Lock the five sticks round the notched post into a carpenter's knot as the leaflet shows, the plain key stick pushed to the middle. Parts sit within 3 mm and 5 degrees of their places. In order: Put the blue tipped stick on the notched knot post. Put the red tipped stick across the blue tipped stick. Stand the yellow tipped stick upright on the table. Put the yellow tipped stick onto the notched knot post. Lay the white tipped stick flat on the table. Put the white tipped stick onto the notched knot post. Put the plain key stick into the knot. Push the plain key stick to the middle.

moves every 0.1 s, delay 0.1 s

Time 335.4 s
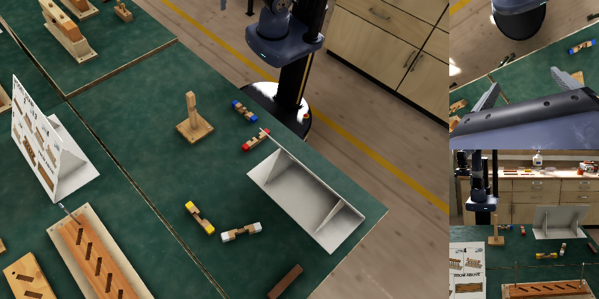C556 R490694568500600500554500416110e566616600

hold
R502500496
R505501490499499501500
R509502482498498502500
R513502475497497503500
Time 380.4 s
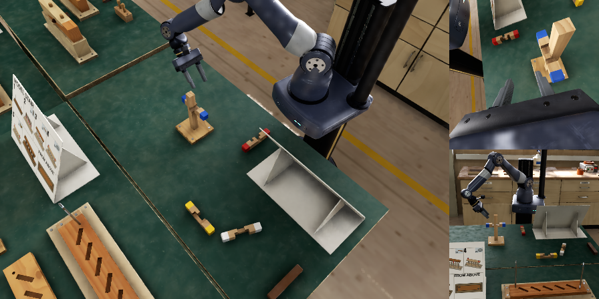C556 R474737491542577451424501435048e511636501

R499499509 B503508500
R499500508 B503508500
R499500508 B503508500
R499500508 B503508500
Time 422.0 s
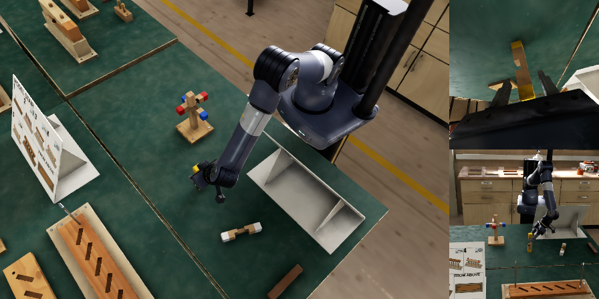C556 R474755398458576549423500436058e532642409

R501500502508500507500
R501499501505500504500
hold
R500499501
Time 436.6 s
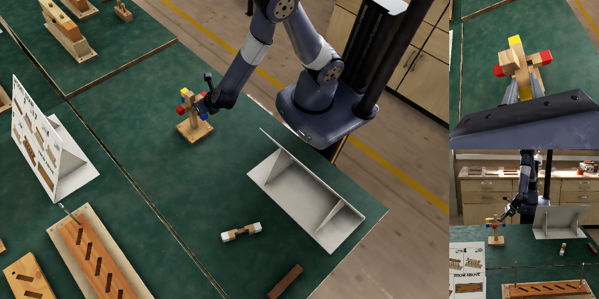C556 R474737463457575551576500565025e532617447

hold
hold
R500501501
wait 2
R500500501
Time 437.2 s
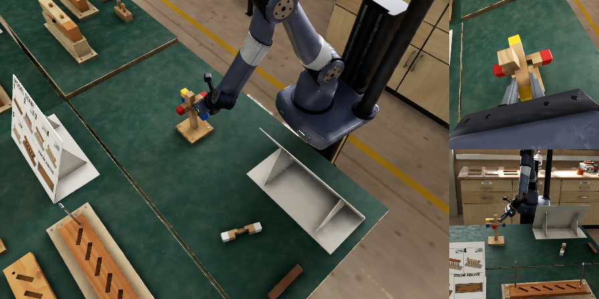C556 R474738463457575551576500565025e531617447

hold
R500501501
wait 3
R500500501
R501501501
R500503501
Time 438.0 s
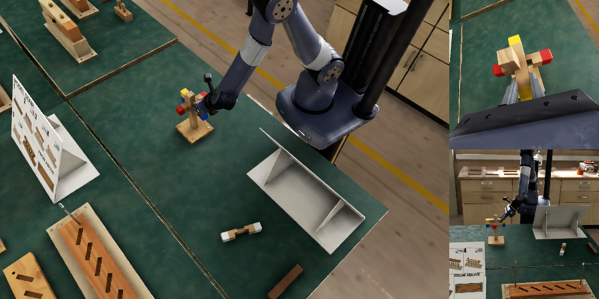C556 R474738463457575551576500565025e531617446

R500503501
R500502501
R500502501
R500502501
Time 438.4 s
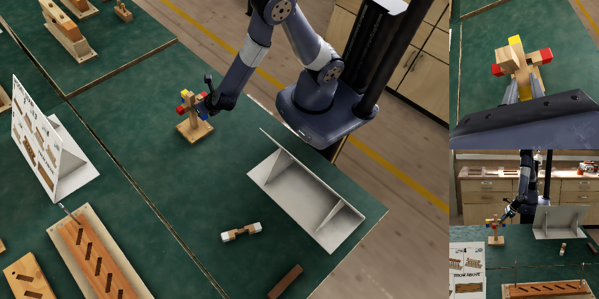C556 R474740464457575551576500565025e530618446

hold
R500501501
hold
hold
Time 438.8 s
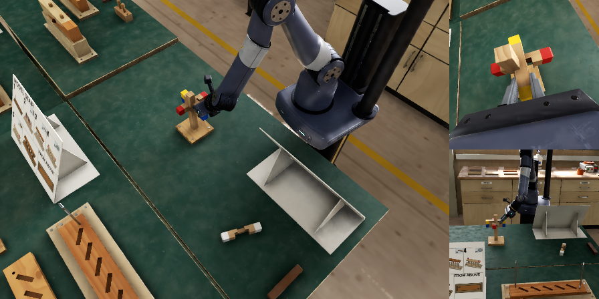C556 R474740464457575551576500565025e530619446

hold
R500500501500500500523
hold
hold
R501500500
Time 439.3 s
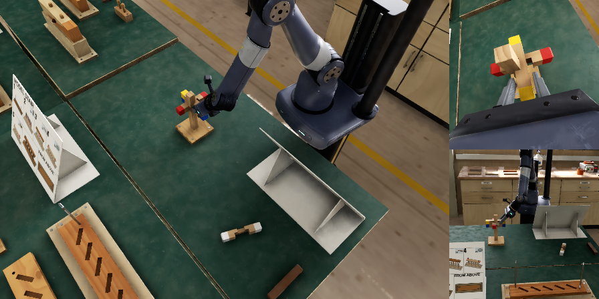C556 R473740464457575551576500565042e530619446

hold
hold
R501498500
R503496498
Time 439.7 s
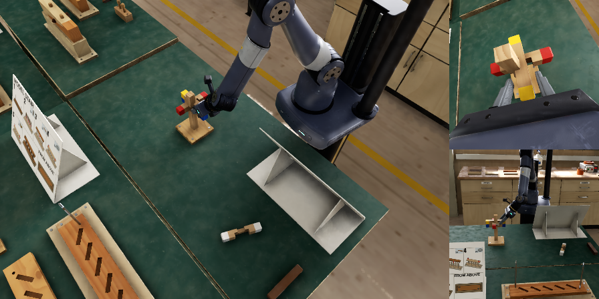C556 R474740464457575551576500565048e530619446

R505493496
R506490494
R506488492
R507486490
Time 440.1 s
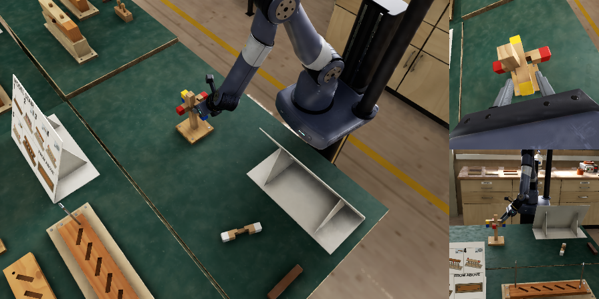C556 R476737461457575551576500565048e532617445

R505486488
R502487488
R498488486
R495489485
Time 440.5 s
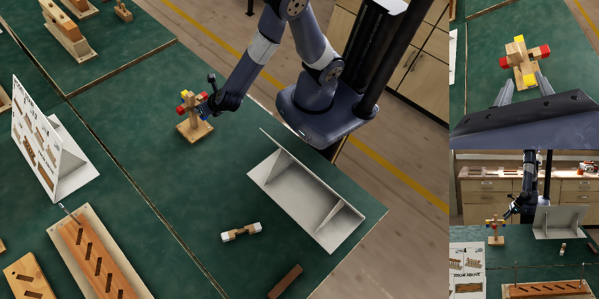C556 R477731456457575551576500565048e538614444

R493491485
R493492487
R494493490
R496495493
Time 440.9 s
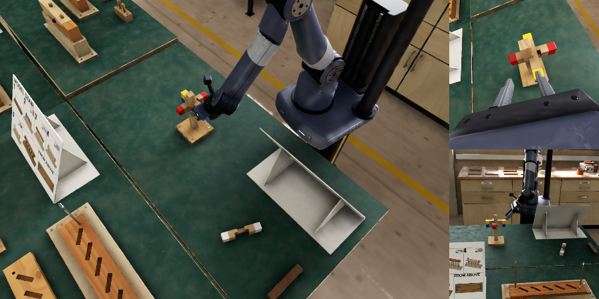C556 R474728449457575551576499565048e540613443

R498497496
hold
R500499500
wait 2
R501502495500498499500
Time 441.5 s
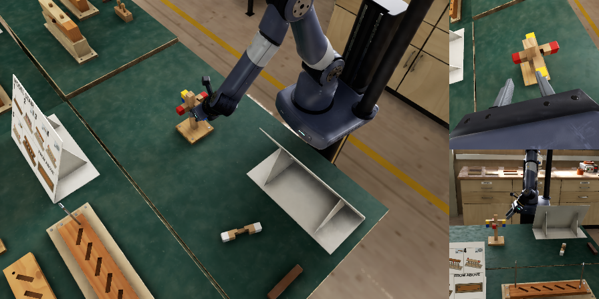C556 R473727448457575551576499565048e540613442

R503505489499496497500
R506508481498494494500
R507511474497492492500
R509514468497491490500
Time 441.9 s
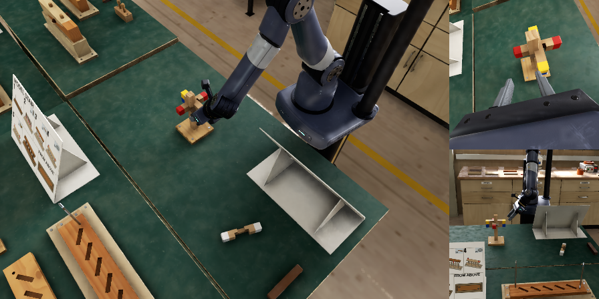C556 R474729443458577548572497569048e540614440

R510516464497490489500
R510516462496489488500
R510516462496489488500
R511516463496489488500
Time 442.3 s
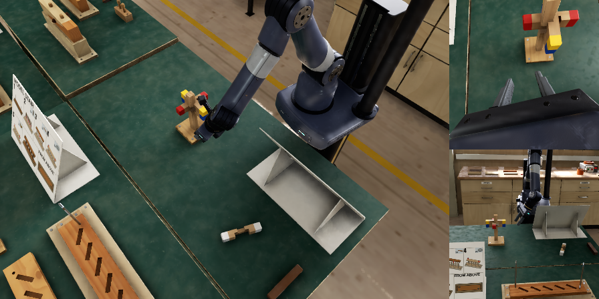C556 R478735427465585538560489579048e539617434

R512516463496488488500
R512516464496488488500
R511516463496489488500
R510515463496489488500
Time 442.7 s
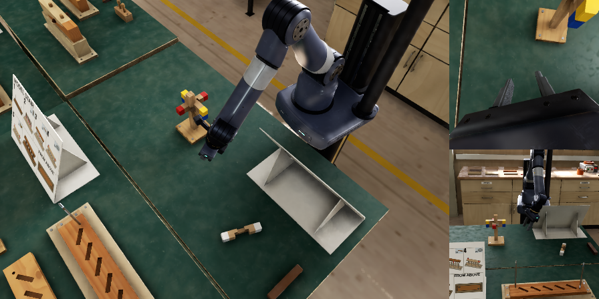C556 R483743411475593528543484589048e537621428

R511515463496489488500
R511516464496489488500
R511516464496489488500
R512515464496489488500
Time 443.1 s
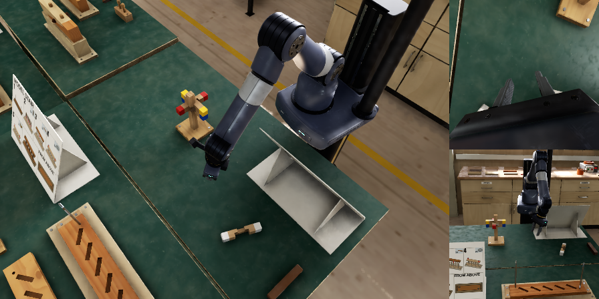C556 R487750394488597520525483595048e534628420

R512514463496489489500
R512514463496489489500
R512514464496489488500
R511514465496489488500
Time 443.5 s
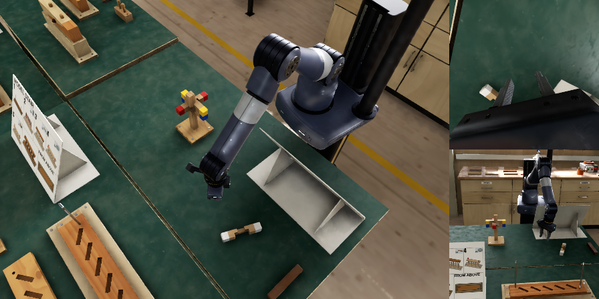C556 R492756378503599515506485599048e532638412

R511514465496489488500
R512514465496489488500
R512514465496490489500
R510512468496491490500
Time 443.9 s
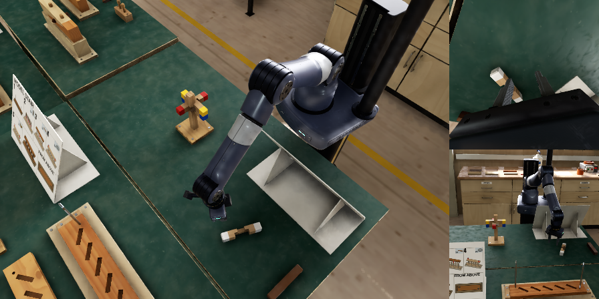C556 R497763362519598511486491599048e529652404

R509510473496492491500
R507508480497493493500
R505505486498495495500
R502502494
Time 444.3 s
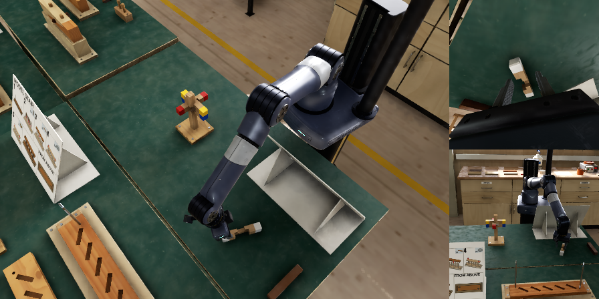C556 R501768349530595510473498596048e528666399

R501500499
hold
hold
R500501502
R501504502500500500497
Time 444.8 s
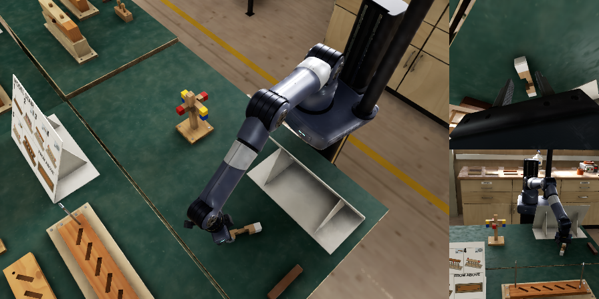C556 R502769347532594510471500596048e528669398

R501507502
R502509501500500499497
R502511502
R502512502
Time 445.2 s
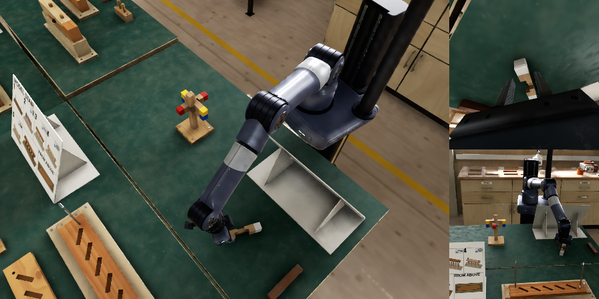C556 R502772347533594510471500596043e528671397

R502512502
R502510502500501500497
R502507501
R501505501
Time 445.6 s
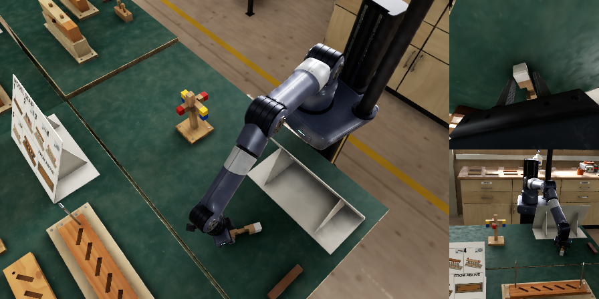C556 R503777348533594510472500596040e527674397

hold
hold
R500499501499500500460
hold
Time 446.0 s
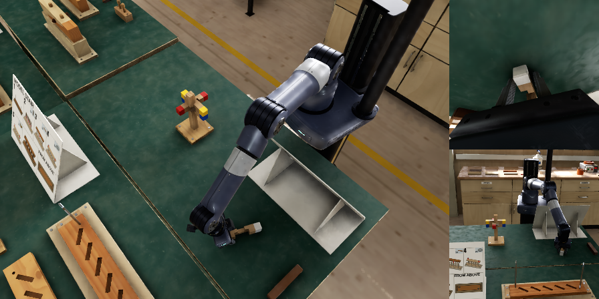C556 R503779348533594510472500596040e527676397

R501499502500500500500
hold
hold
R500499501
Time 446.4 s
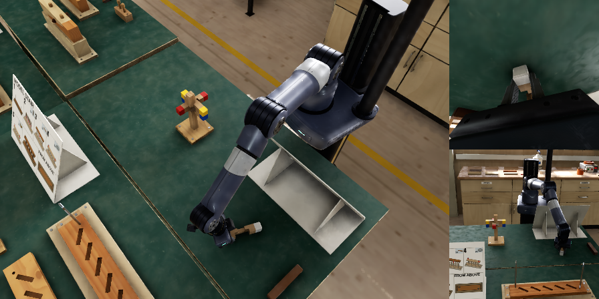C556 R503779348533594509472500596025e527675397

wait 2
R500494502500500501500
R499488503500501502500
R497483505501502503500
R495481507502503505500
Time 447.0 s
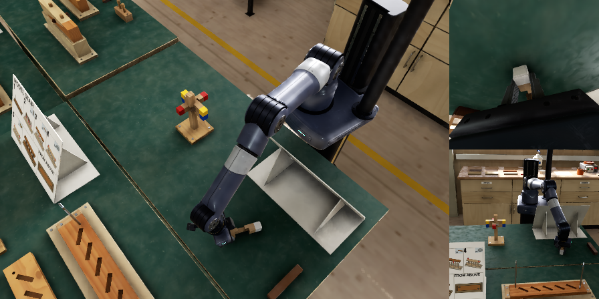C556 R503776348532594509473500596025e528672397

R493480510503505508500
R491479513504506511500
R488481516504507513500
R487484518504508515500
